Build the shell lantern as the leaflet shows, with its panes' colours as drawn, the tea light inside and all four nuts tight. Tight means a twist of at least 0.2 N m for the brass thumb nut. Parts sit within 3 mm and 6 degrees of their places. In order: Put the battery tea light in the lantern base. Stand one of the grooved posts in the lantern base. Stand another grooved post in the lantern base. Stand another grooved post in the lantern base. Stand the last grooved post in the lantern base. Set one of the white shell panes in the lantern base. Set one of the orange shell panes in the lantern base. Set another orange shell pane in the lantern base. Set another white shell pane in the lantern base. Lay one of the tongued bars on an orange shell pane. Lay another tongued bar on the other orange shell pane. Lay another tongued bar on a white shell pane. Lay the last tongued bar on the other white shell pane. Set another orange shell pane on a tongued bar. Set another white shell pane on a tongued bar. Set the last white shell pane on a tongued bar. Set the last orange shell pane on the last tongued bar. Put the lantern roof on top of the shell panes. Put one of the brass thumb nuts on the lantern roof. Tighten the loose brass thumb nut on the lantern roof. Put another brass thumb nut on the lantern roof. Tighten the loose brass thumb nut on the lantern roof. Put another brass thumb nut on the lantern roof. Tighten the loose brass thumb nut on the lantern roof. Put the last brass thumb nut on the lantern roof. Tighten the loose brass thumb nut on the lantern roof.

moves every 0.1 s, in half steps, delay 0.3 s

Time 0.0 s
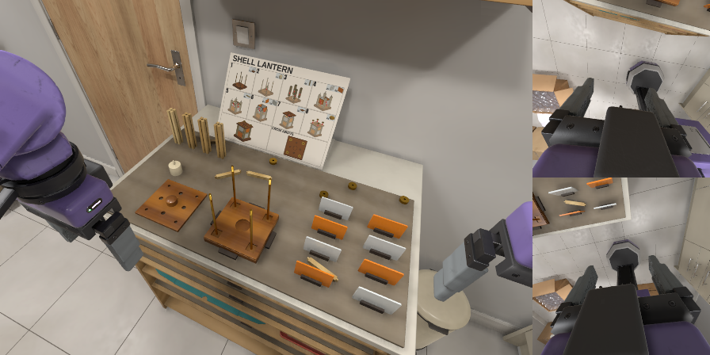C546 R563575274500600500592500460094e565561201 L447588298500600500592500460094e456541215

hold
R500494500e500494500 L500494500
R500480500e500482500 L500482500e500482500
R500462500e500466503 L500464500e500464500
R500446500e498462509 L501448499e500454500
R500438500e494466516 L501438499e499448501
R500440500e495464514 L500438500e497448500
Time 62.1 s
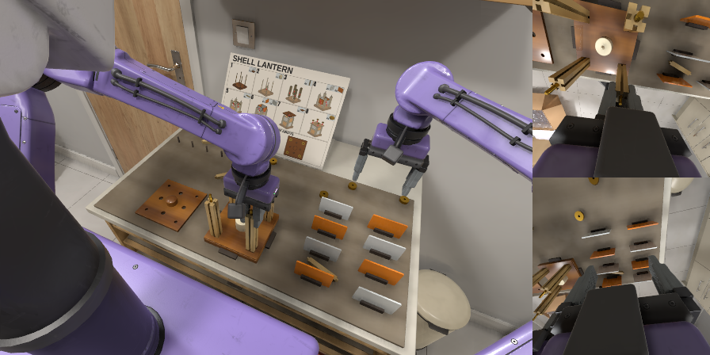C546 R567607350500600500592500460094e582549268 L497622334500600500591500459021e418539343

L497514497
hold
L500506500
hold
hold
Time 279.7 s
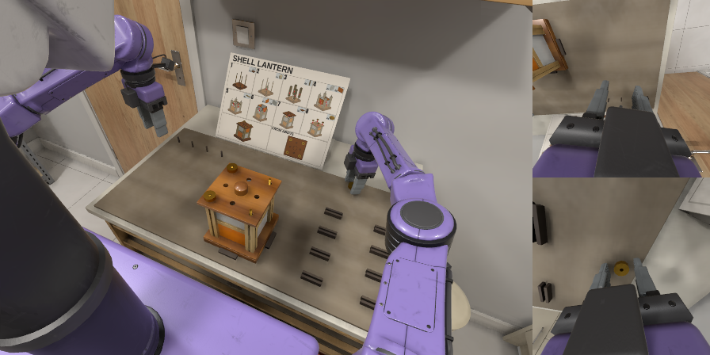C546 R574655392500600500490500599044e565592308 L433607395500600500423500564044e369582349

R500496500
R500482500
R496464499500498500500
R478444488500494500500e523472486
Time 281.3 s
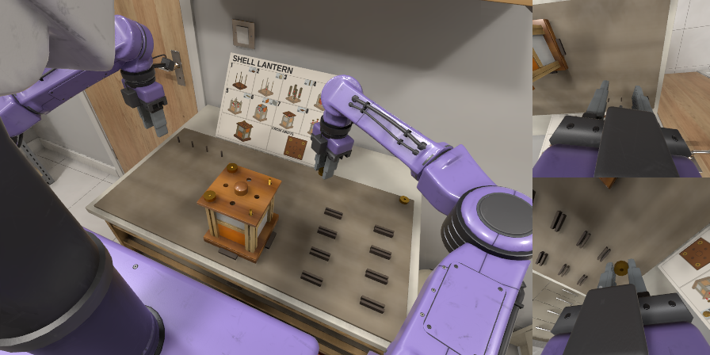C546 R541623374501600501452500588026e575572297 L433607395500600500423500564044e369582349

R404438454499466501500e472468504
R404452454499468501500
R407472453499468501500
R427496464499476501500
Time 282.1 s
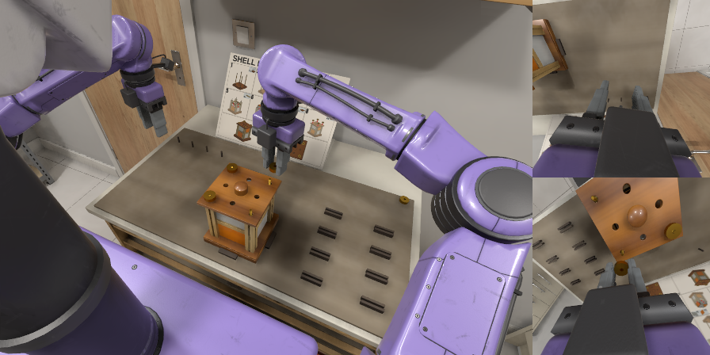C546 R509606358500600500422500563026e567560298 L433607395500600500423500564044e369582349

hold
hold
hold
hold
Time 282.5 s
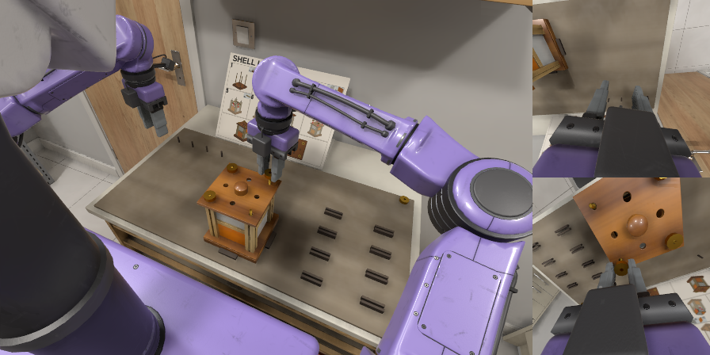C546 R507610358500600500421500561026e566562299 L433607395500600500423500564044e369582349

hold
hold
hold
R501500499
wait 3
R499504499
R499510499
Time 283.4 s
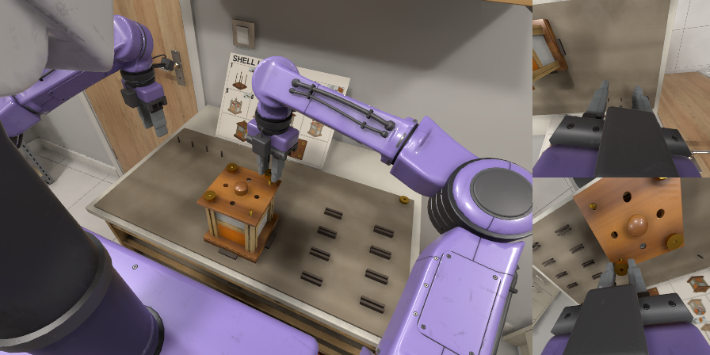C546 R507610358500600500421500561026e567562299 L433607395500600500423500564044e369582349

R501512499
R503512500
R501514501e504514504
R500516500
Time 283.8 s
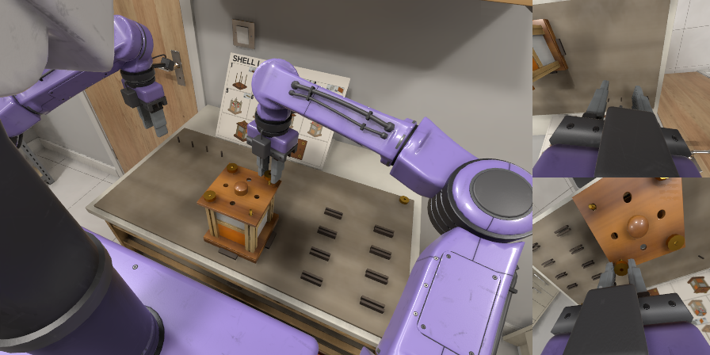C546 R507611358500600500421500561026e567562299 L433607395500600500423500564044e369582349

R500516500
R500512500
R500508500
hold
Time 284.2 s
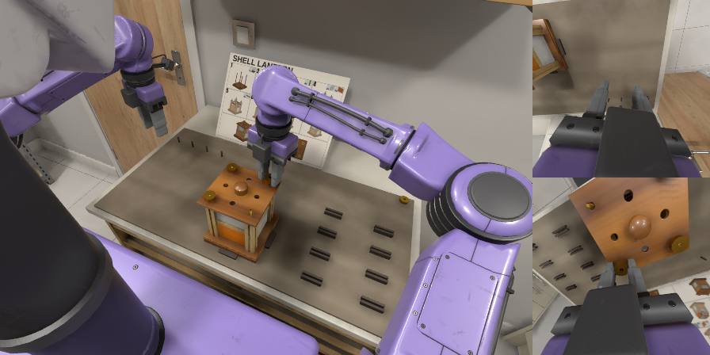C546 R507614358500600500421500561026e567564299 L433607395500600500423500564044e369583349

hold
R500508500
R501508499500506500500
R501508499500546500500
R501508499500590500500e490466488
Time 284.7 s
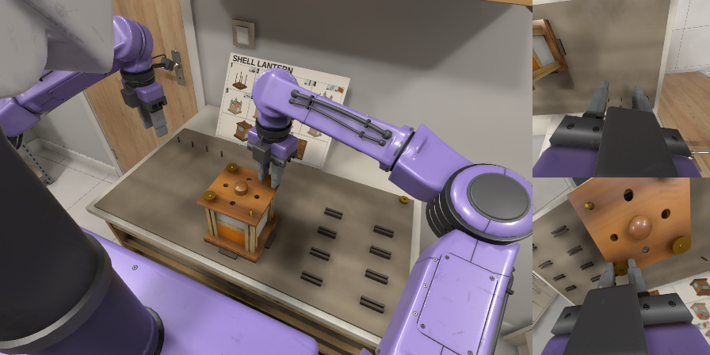C546 R507614358500600500421500561026e568565300 L433607395500600500423500564044e369582349

R501508499500620500500e484456485
R501508499499630499500e479452484
R501508499499632499500e475450483
R501508499499632499500e472450480
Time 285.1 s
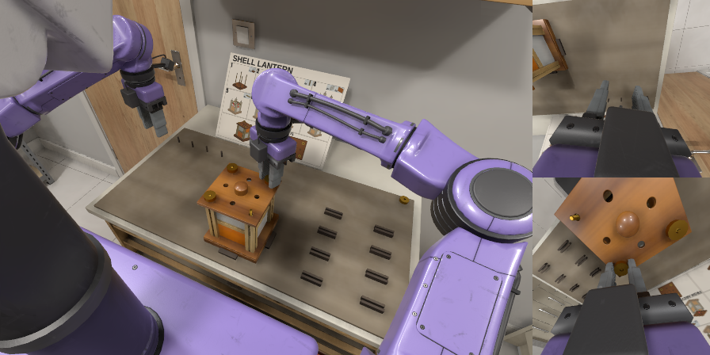C546 R507614358500600500447500585026e567561298 L433607395500600500423500564044e369583349

R501508499500632500500e468450479
R501508499500632500500e462450479
R501508499499634501500e459452479
R503508497497634500500e455454478
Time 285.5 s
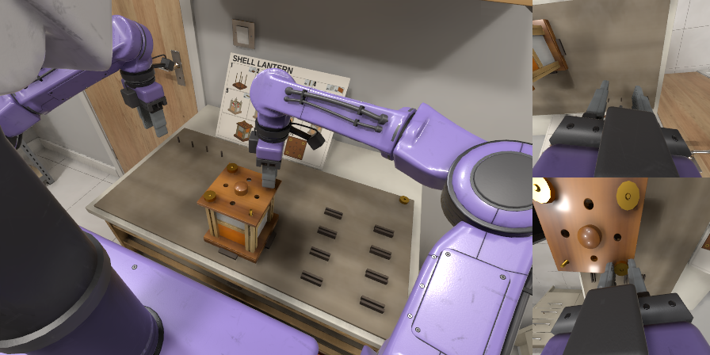C546 R507614358500600500527500596026e563552295 L433607395500600500423500564044e369582349

R503508497497634500500e452456478
R501508499497632500500e448460480
R501508496499632499500e445462480
R501508496500632500500
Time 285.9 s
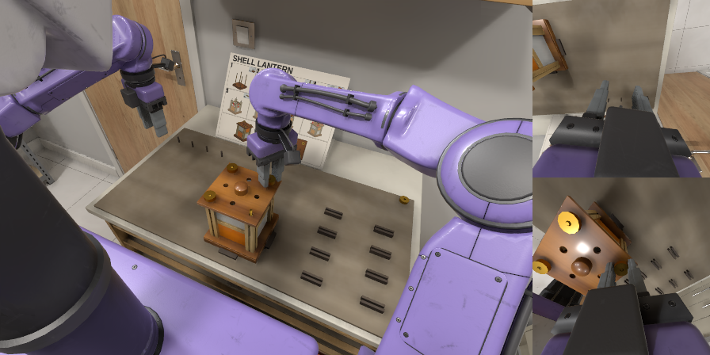C546 R507614358499600500590500544026e556543291 L433607395500600500423500564044e369582349

R501508496500632500500
R501508496499632501500
R501508496499632501500e434478483
R501508496499634499500e436484485
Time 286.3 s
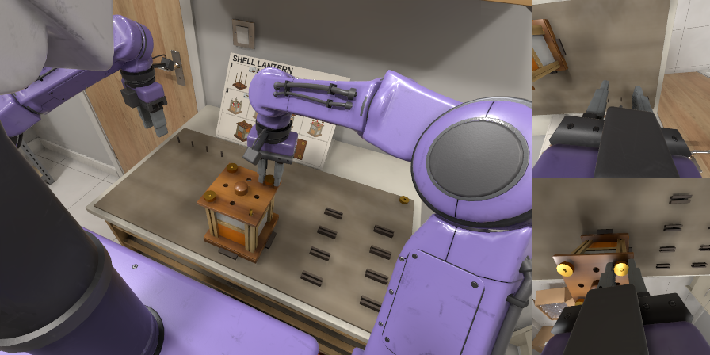C546 R507614358500600501593501463026e546536287 L433607395500600500423500564044e369582349

R500508497499634499500e446490488
R500508497499626499500e456494492
R501508499500586500500
hold
